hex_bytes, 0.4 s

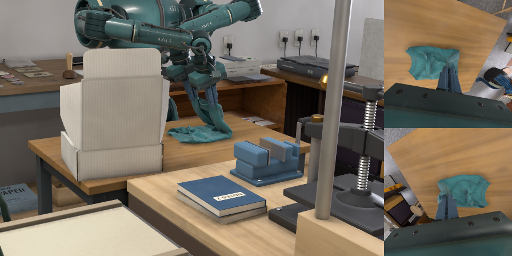R 83 435 1852, 23 93 27, -80 34 -50, 3. L 20 436 1948, 33 94 9, 80 -33 49, 4. Base. Camera 561, 1 27 96, 100 -4 0

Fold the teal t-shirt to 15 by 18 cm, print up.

81C9C98CD91E7FB7E1F7080D6438D66D280981BF5F800800800
